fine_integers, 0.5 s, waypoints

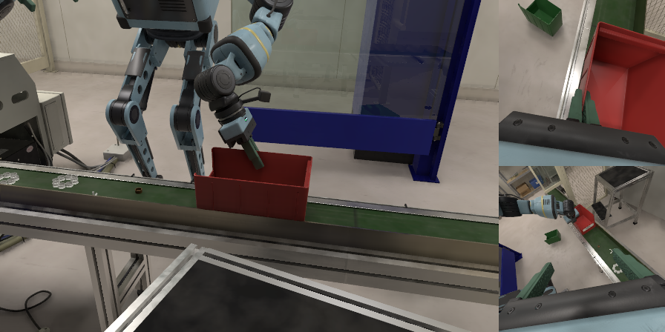R 449 -88 827, 23 77 -60, 92 -37 -12, 110. L 553 446 496, 2 50 -87, 100 0 2, 3. Camera 1401 580 912, -88 -16 -44, -19 98 2
44944,-8767,82651,-20148,-12704,-9008,11000,55326,44603,49602,-19313,-19407,-5402,299

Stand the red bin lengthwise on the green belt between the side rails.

45003,-8738,82609,-20149,-12703,-8995,11000,55474,44560,49005,-19445,-19282,-5187,4192
